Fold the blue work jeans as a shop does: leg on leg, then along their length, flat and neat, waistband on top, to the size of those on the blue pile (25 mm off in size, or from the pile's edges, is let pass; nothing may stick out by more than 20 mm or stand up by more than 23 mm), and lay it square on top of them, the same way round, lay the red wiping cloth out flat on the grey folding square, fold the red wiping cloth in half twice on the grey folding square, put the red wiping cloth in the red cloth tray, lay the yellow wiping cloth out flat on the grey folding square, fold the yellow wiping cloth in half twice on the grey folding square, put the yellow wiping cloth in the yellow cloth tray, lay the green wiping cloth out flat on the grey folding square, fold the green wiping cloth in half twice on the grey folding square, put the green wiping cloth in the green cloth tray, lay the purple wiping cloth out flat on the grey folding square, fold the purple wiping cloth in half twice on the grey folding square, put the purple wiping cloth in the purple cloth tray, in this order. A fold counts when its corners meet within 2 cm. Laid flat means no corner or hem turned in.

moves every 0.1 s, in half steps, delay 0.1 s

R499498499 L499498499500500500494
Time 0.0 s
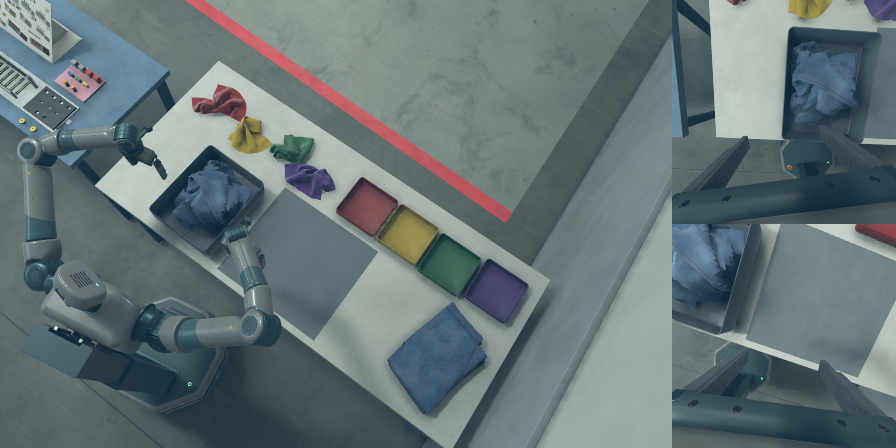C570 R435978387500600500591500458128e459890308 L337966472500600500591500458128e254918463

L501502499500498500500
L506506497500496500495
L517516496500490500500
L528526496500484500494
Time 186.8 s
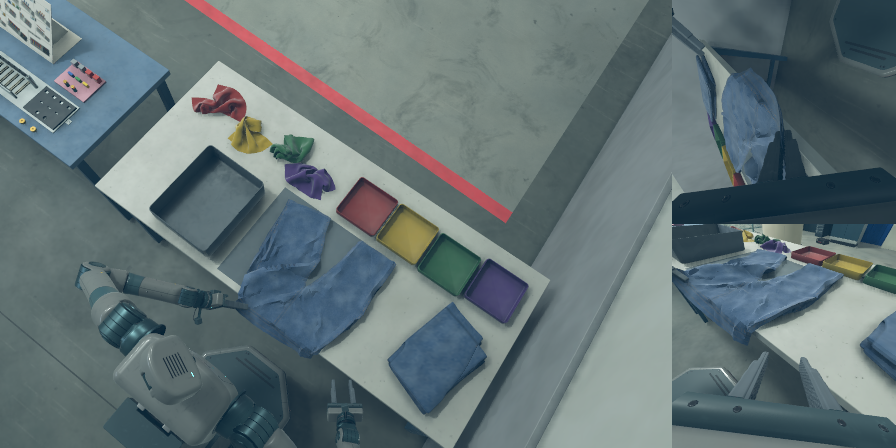C570 R529999278497566575600505500056e528926168 L430999353576565498435576502005e304955361

R507498495505494483500
R506498497504496490500
R501498499503498494500
hold
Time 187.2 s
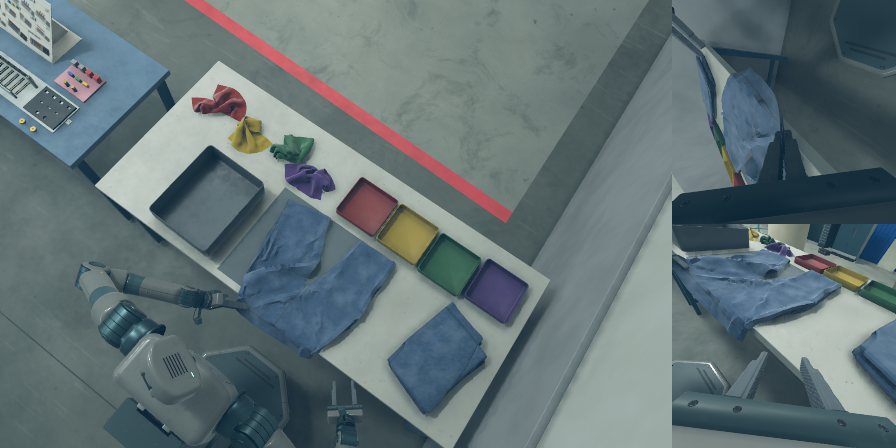C570 R531999277500564577600495504060e525927166 L430999353576565498435576501005e305955361

hold
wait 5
R499498501
hold
hold
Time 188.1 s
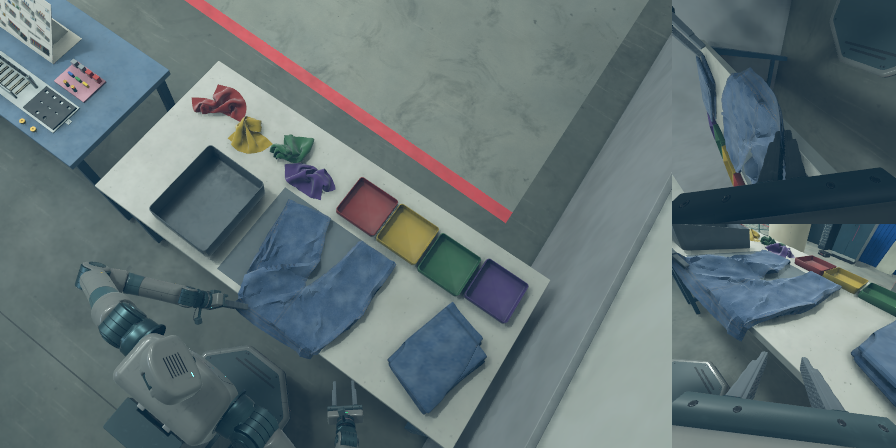C570 R531999278500564577600494505060e525927166 L430999353576565498435576501005e305955361

R499498501
hold
hold
hold
B500499500
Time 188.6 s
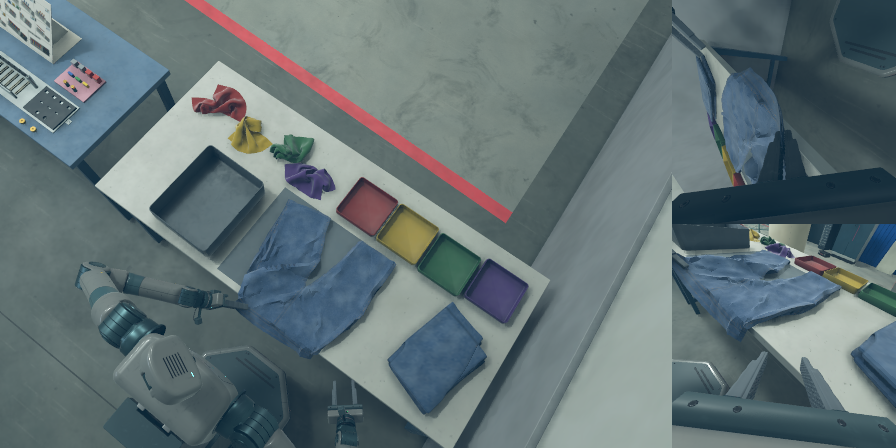C570 R531999278500564577600494505060e525928166 L430999353576565498435576501005e305955361

L497498500
L497498503 B499498500
L495498506 B498497500
L492498509 B497495500
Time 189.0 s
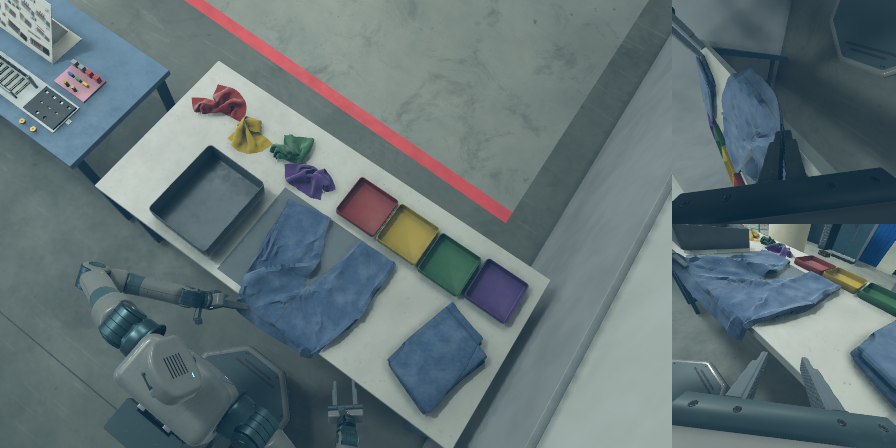C570 R532999278500564577600494505060e526928166 L430999353576565498435576501005e305955361

L491498513 B497494500
L489498517 B496492501
L488500522 B496491501
L487500523 B495490501
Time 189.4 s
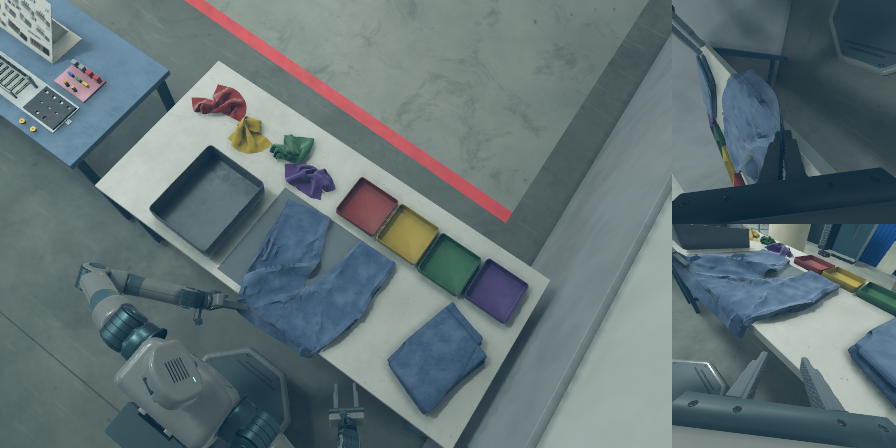C570 R533999275500564577600494505060e527928164 L430999352576565498435576501005e306954360

L486498525 B495489500
L486498528 B494488501
L483498531 B493488501
L480498533 B493487501
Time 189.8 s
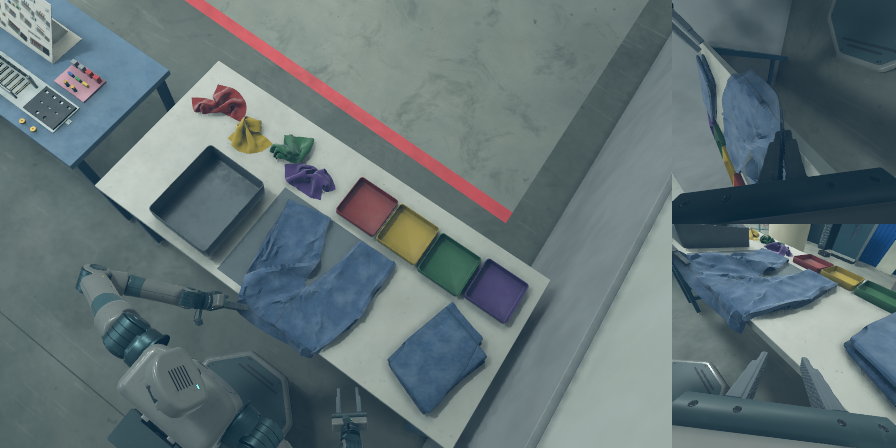C570 R535999271500564577600494505060e530928160 L431999352576565498435576501005e307951358

L480498536 B493486500
L480498536500502500500 B493485501
L482498538 B492485501
L478498539 B492485501
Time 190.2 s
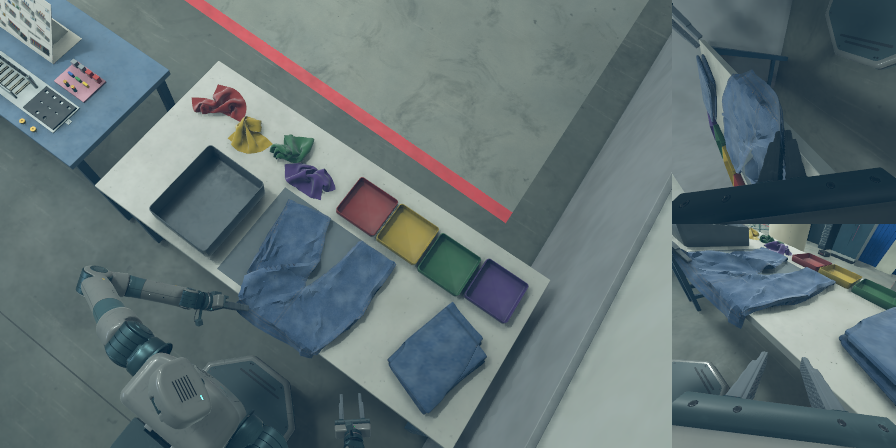C570 R538999265500564577600494505060e533928154 L431999351576565498435576501005e310948355

L478498539 B492485501
L478498539 B492484501
L479498541 B492484501
L481500539 B493485501
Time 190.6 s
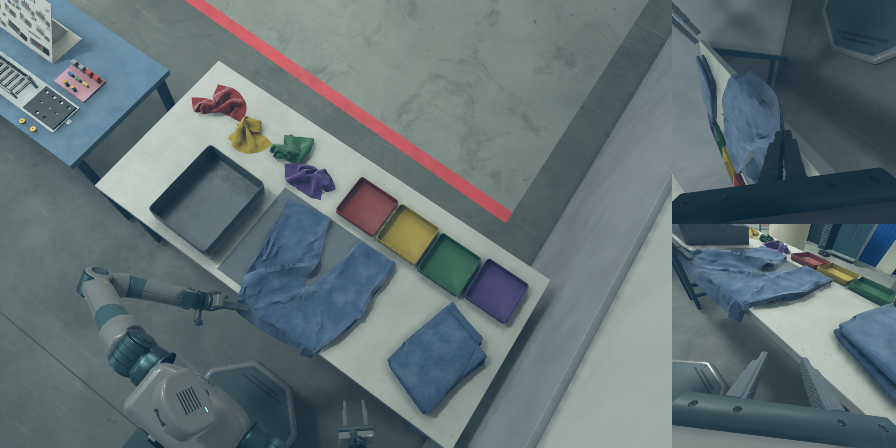C570 R541999259500564577600494506060e536928148 L431999351576565498435576501005e312943353

L481498539 B493486501
L479500538 B493486501
L480498536 B493486501
L482498532 B493487501
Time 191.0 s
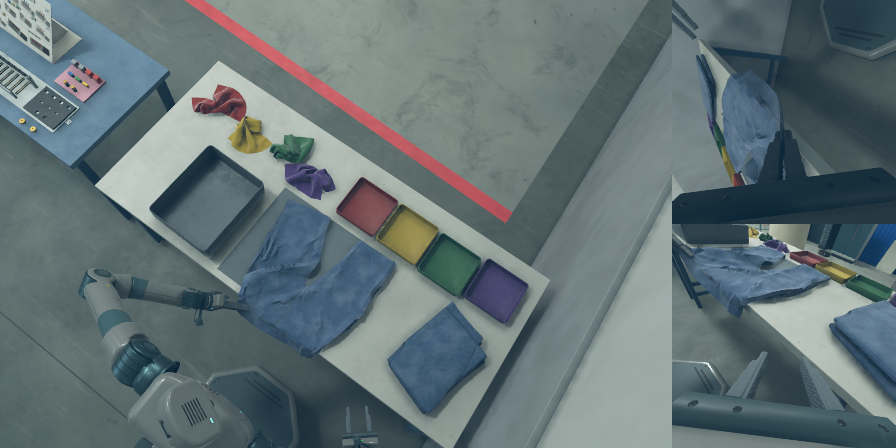C570 R545999253499564577600494506060e540928142 L431999352576565498435576501005e316940351

L483498531500502500500 B494488500
L484498529 B494489500
L484498526 B495490501
L487500523 B495491501
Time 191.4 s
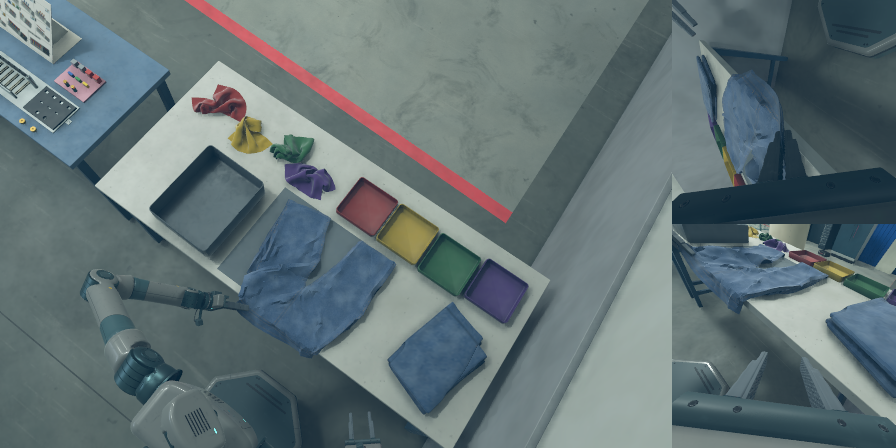C570 R547999248499564577600494506060e542928137 L431999351576565498435576502005e319936349

L487498520 B496492501
L489498517 B497494500
L491498513 B498495500
L492500512 B498496500
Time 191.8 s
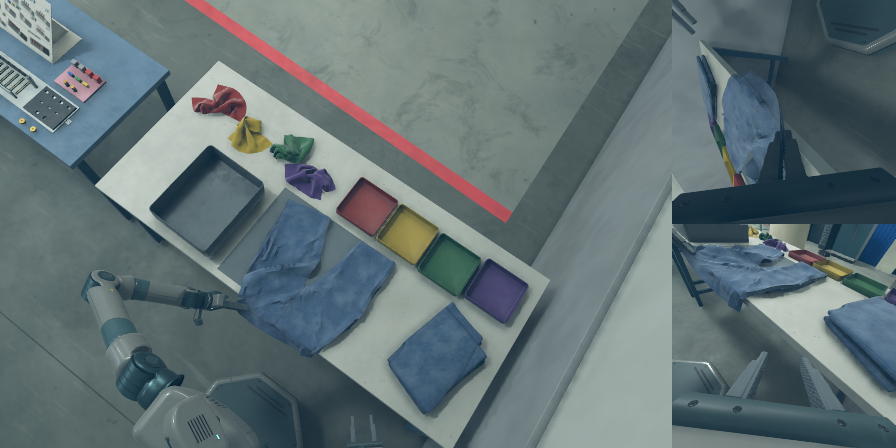C570 R549999245499564577600494506060e544928134 L431999352576564498436576502005e321934347

hold
hold
hold
hold
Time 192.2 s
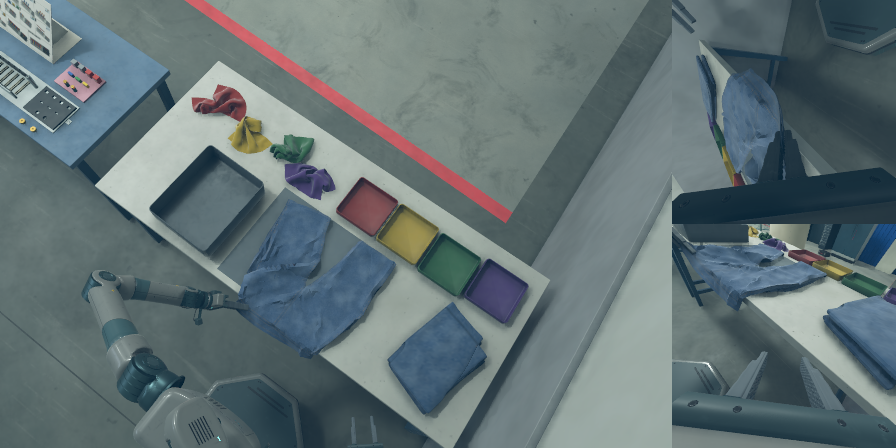C570 R549999245499564577600494506060e545928133 L430999352576565498435576501005e322933347

hold
hold
hold
L501488496503502503500
L507474493507504507500
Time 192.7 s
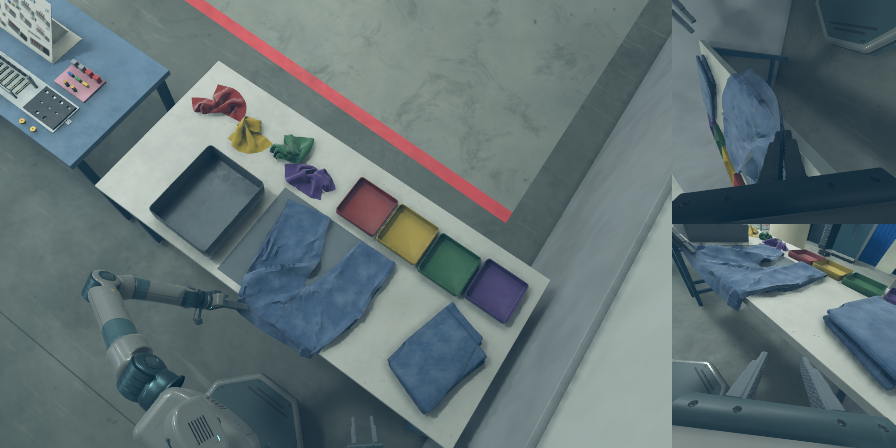C570 R549999245499564577600494506060e545928133 L430999352576565498435576501005e322933347

L515454487513508515500
L522436479518512522500
L528422472522516526500
L531416469525518529500
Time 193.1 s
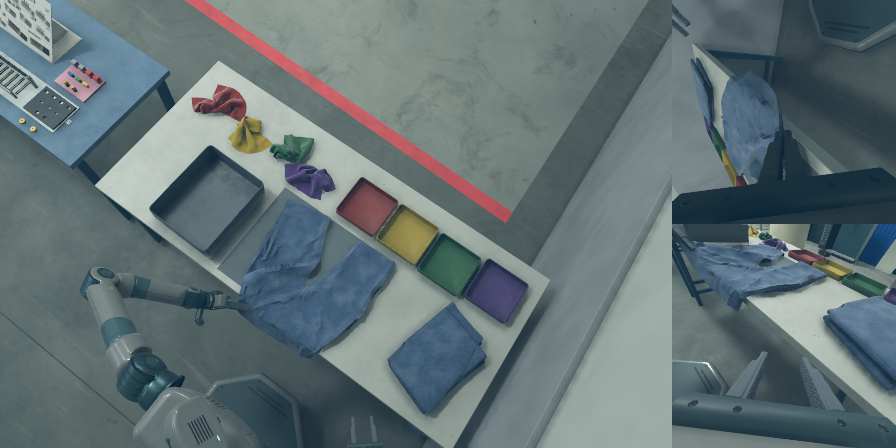C570 R549999245499564577600494506060e545928133 L432999351572569499431572508005e322929349

L532420467527518530500
L532430467525518531500
L535442467523518532500
L535452467523518532500
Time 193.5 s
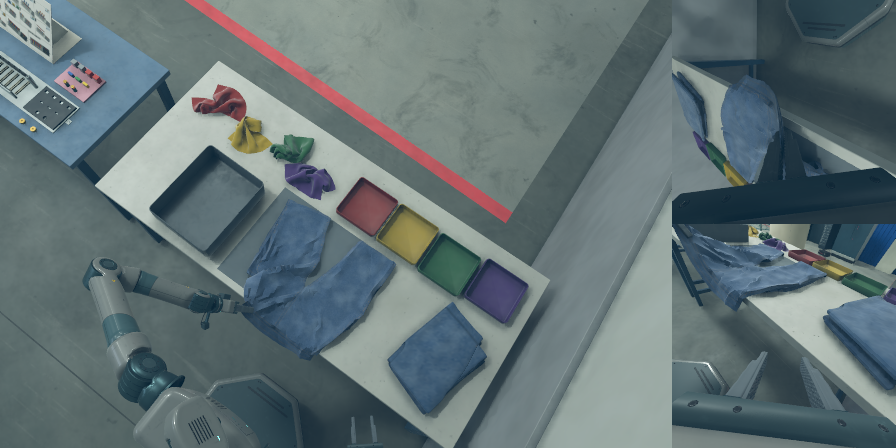C570 R549999245499564577600494506060e545928133 L438999346561579504422558523005e326923356

L538460464521518530500
L539464463521518530500
L542468463520516532500
L544472461521516533500
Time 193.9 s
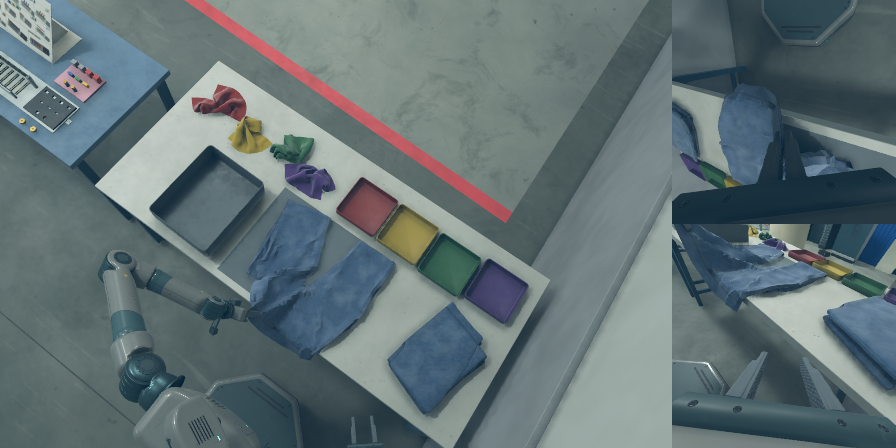C570 R549999245499564577600494506060e545928133 L444999341548587509417542537005e338924362

L546474458521516533500
L549476458523518532500
L551480459523518532500
L551484459523518532500
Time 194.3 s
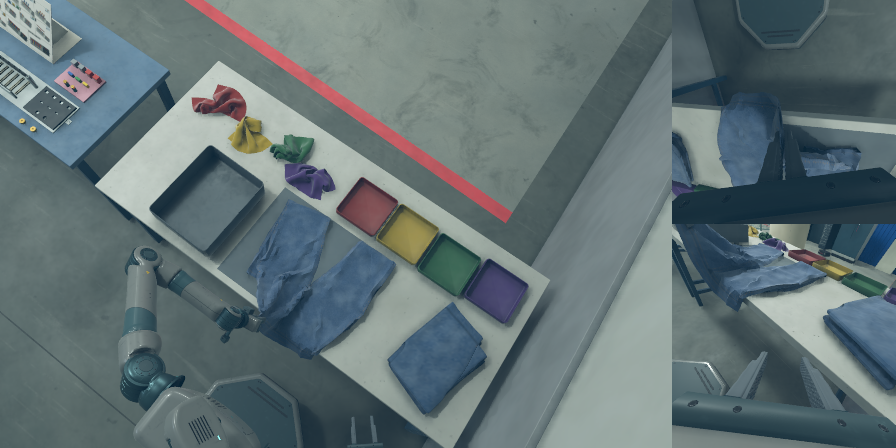C570 R549999245499564577600494506060e545928133 L451999335533593516415522548005e358929367

L551490462521518533500
L551494462520518532500
L552502461520520532500
L552508458520522532500
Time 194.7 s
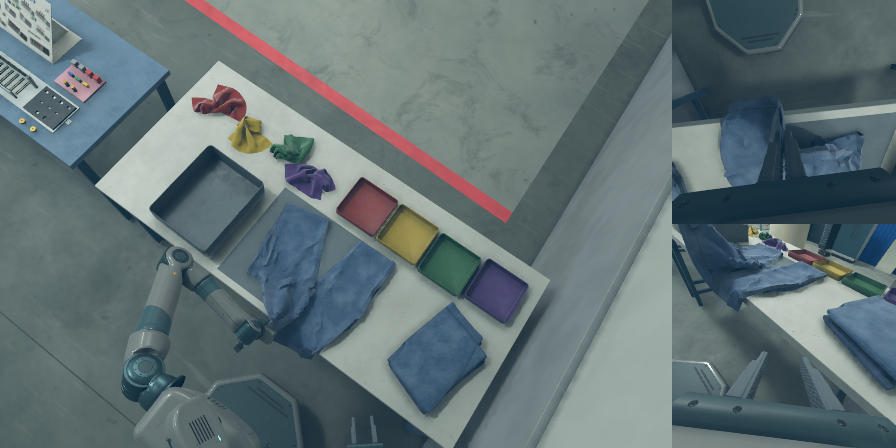C570 R549999245499564577600494506060e545928133 L459999329519595524418502558005e383932368

L553516457518524530500
L555522455518524530500
L553528454518524530500
L555530455520522529500
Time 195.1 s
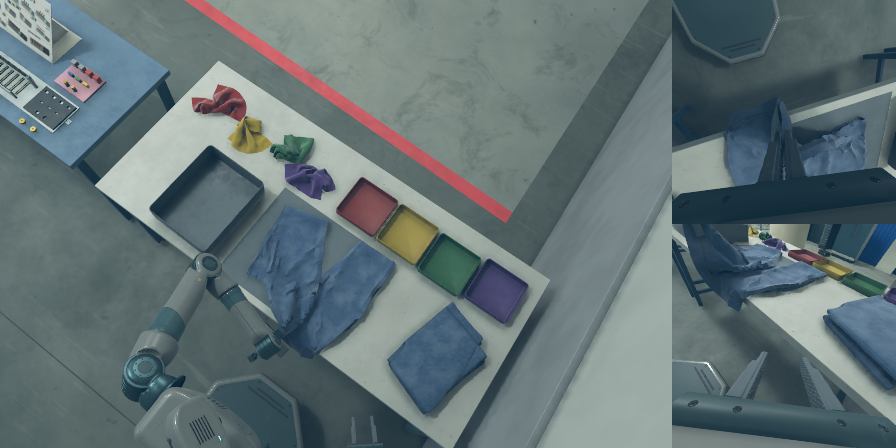C570 R549999245499564577600494506060e545928133 L468999323507595532427483567005e407935363

L550532457518522527500
L549534458518522527500
L546536461517522526500
L544540464517522526500
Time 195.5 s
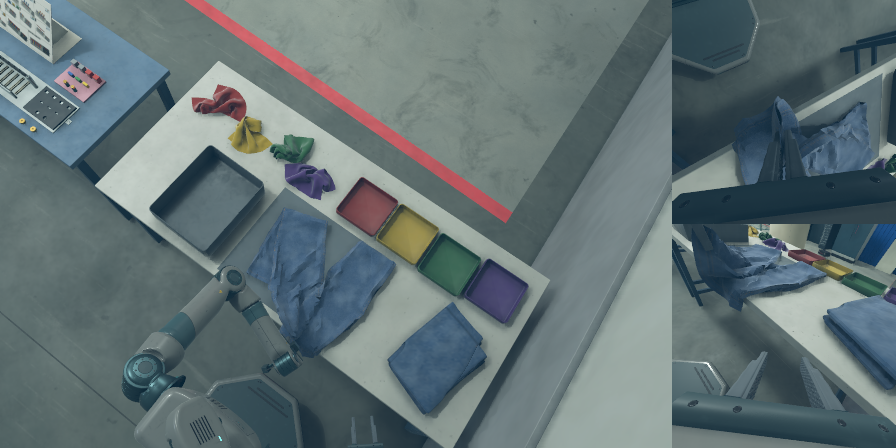C570 R549999245499564577600494506060e545928133 L477999316496591541440465572005e427938352

L542552466517522526500
L542564466517522526500
L542572466517520523500
L538574467515520522500
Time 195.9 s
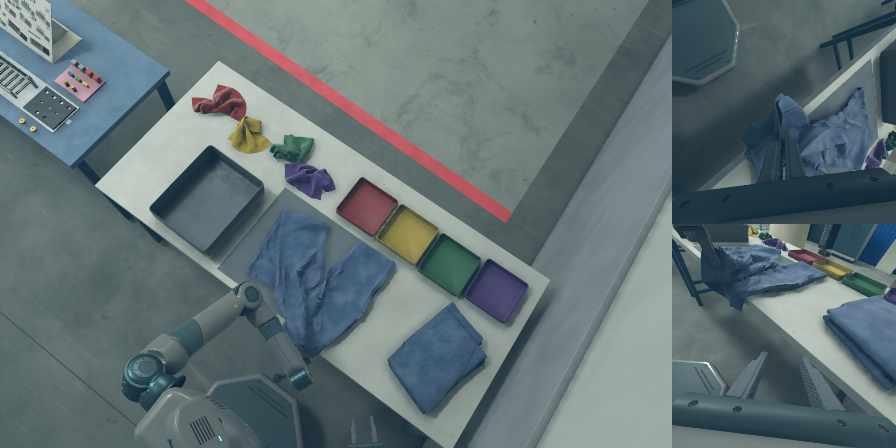C570 R549999245499564577600494506060e544928133 L484999311489586550455450574005e441941339

L533564473512516516500
L523548481510514512500
L514528488
L505514494
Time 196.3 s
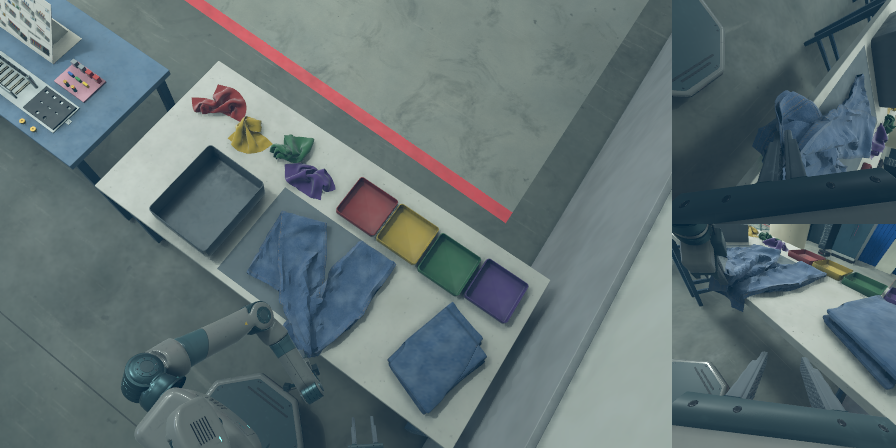C570 R549999245499564577600494506060e544928133 L489999306484580558468440573005e450946325

L503504497500502500500
hold
hold
hold
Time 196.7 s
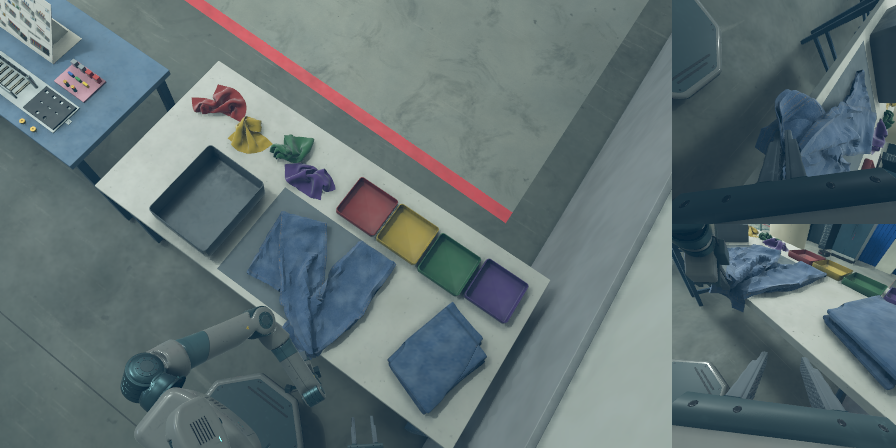C570 R549999245499564577600494506060e544928133 L490999306484579559470439573005e451947322

hold
hold
L497498500
L496498502
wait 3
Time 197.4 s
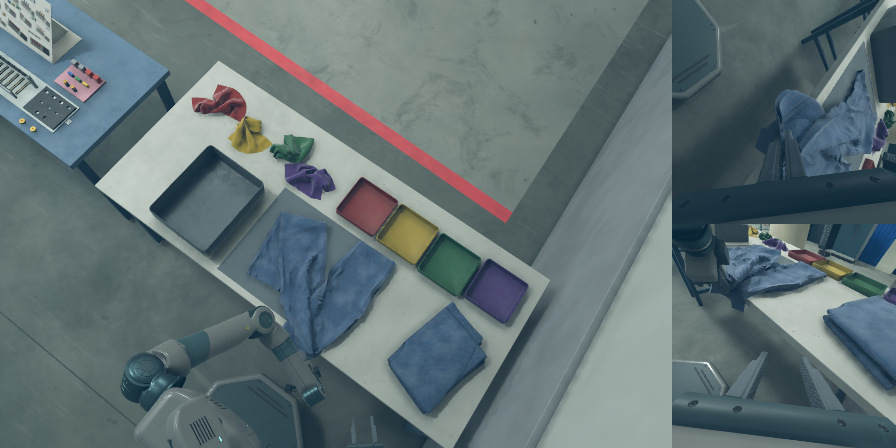C570 R549999245499564577600494506060e544928133 L490999306484579559470439573005e451947322

R493490507499502501504 L497492503
R488482516496506504508 L495484506498498496500
R480466533490510508500 L488472510495494493500
R471454547485514513504 L482460516492492490500
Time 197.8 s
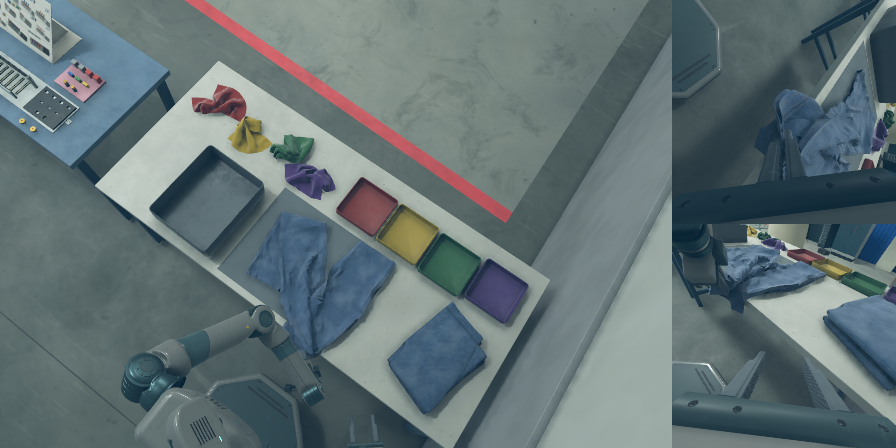C570 R549999246499565576600495505068e543929132 L490999306485579559469440574005e450946323

R465442562481518515500 L475448521492490488500
R461436570478522518504 L472442528491488486500
R458436578475526518500 L469440531489486485500
R458438581474526520504 L466442534488484484500
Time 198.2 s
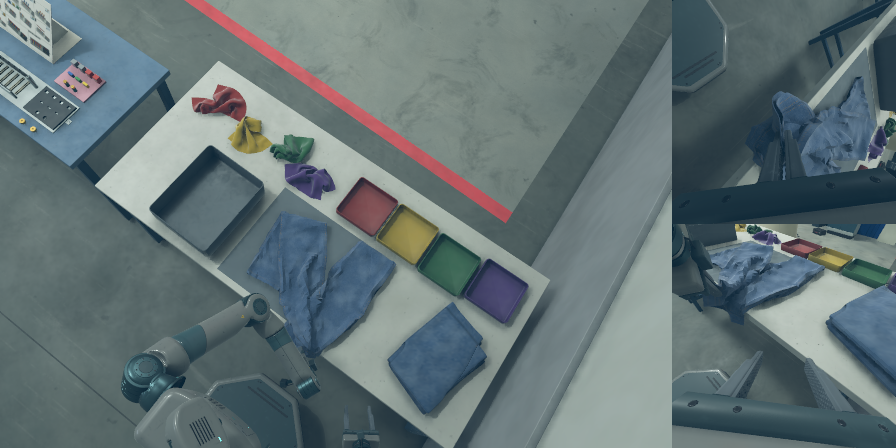C570 R543999256500572570600504496076e529941130 L487999310487583554461446574005e446943332

R457448583475526521500 L466448534488484481500
R456462581477524519500 L466456534488484481500
R454478580478522515500 L466462534486484479500
R451490580479520511500 L463470537486482479500
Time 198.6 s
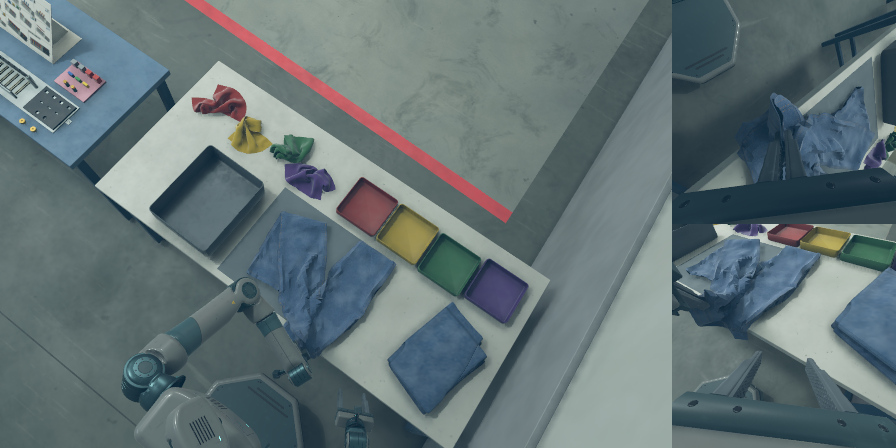C570 R537999269501580560597513481080e523958143 L482999315492588547450455574005e437939344

R449502583479520508500 L458474540485480475500
R445508587479520508500 L454476545482480473500
R439512593479520508500 L450478546480478468500
R436514596479520508500 L446478548479476467500
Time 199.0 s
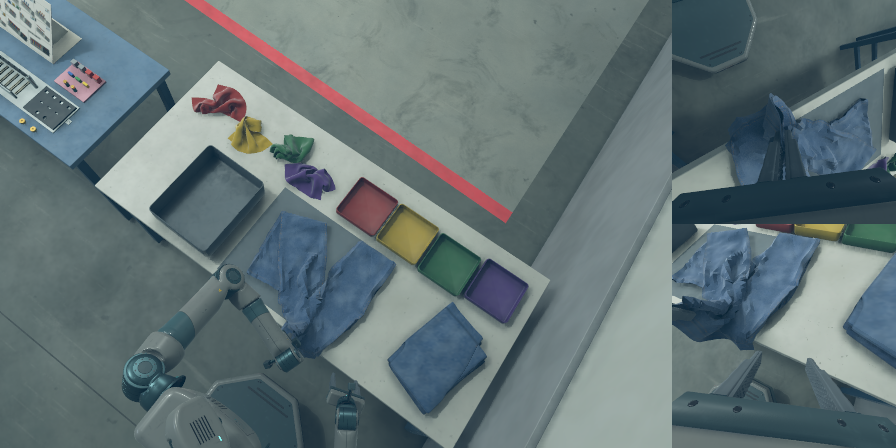C570 R529999282502586550594516469080e520972163 L476999321499592539438469572005e424936355

R434518596479518508500 L444480549477476466500
R434518596479518508500 L444480552479474464500
R432520595480518507500 L444480552479474464500
R432518592480518507500 L446480551479476464500
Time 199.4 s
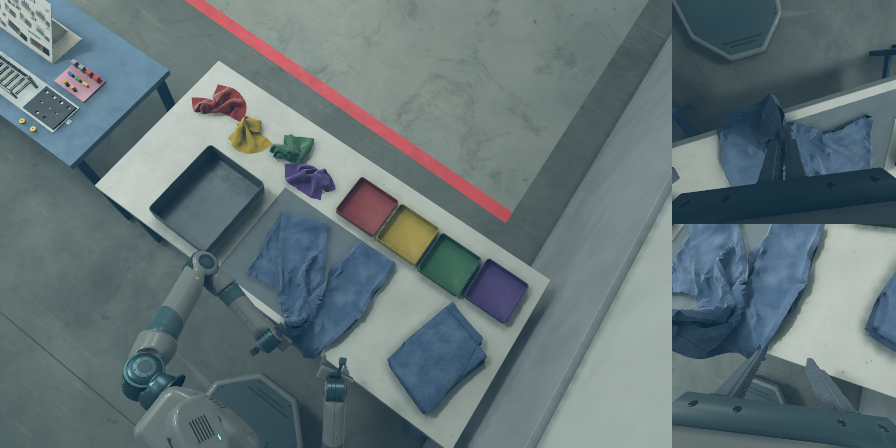C570 R520999297503592540589516457080e514982187 L468999330512595528425490565005e402934365

R437518586482516505500 L448482548479478467500
R443516580485514505500 L452484543480480468500
R452514567487512505500 L458486540483482474500
R462510557489510503500 L465486533486484477500
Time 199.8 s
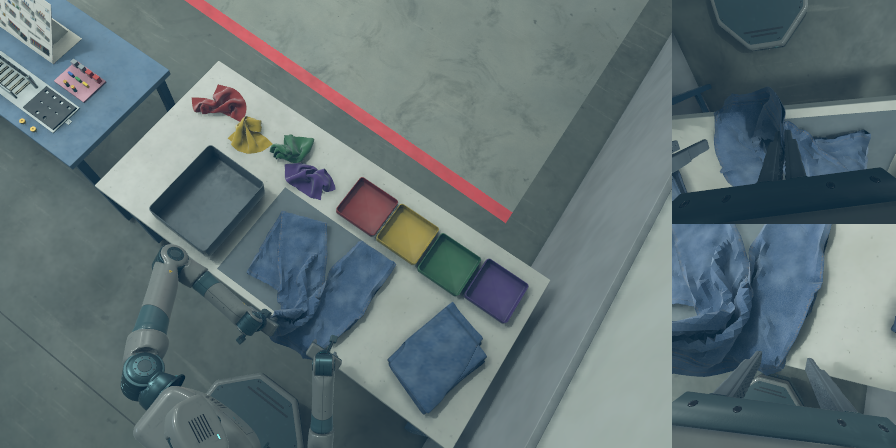C570 R510999311503595531584514448080e506986208 L460999337526595519417511555005e377930369

R472508539492508503500 L476490524489488482500
R481504526 L482492514492490488500
R489502515
L496496502
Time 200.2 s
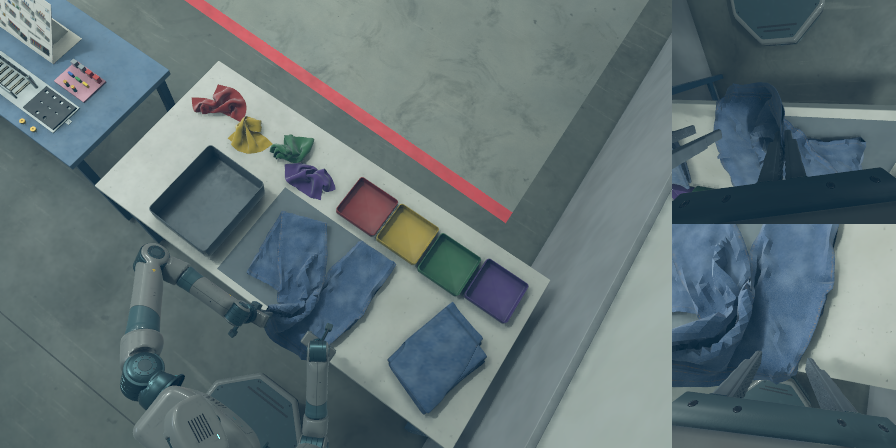C570 R506999318503597526582513444080e501986219 L456999341533593516415522548005e362927369

hold
R499500499500500500500
hold
hold
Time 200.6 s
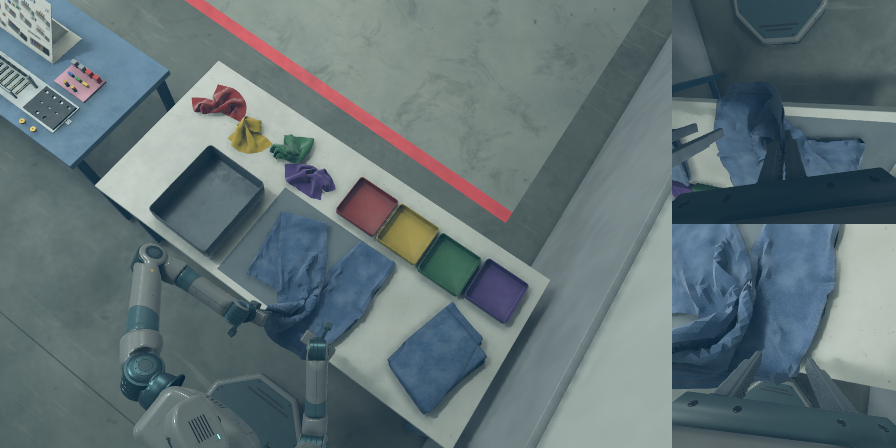C570 R505999318503597526582513444080e501986221 L456999342534593515415523548005e360927368

R500498497
hold
R501498496 L501498496
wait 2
R503498497 L503498497
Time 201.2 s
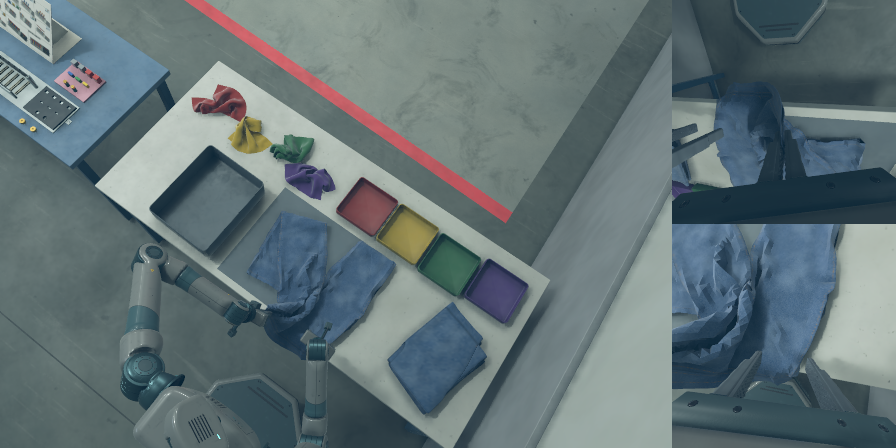C570 R505999318503597526582513444080e501986221 L456999342534593516415523548005e360927368

hold
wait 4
R496504496497500500500
R491510498492500500500
R484522499486500501500
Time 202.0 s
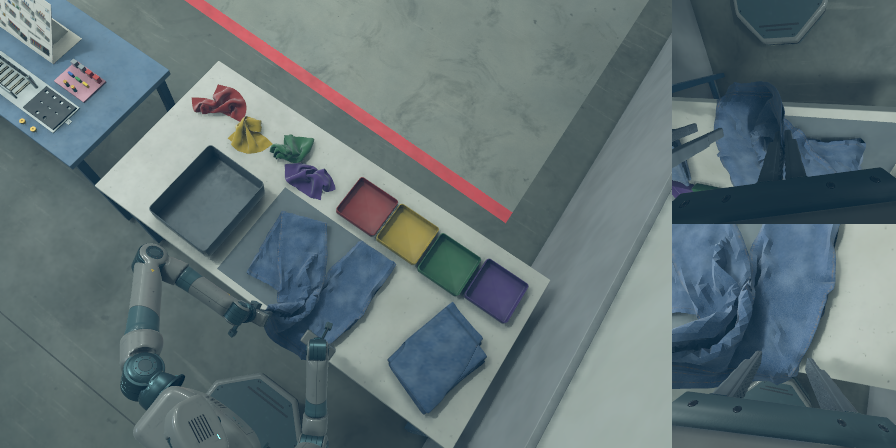C570 R505999318503597525582512444080e501986221 L456999342534593516415523548005e361927368

R479532500480500501500
R474540498476500503500
R472546498473500503500
R472548498473500503500
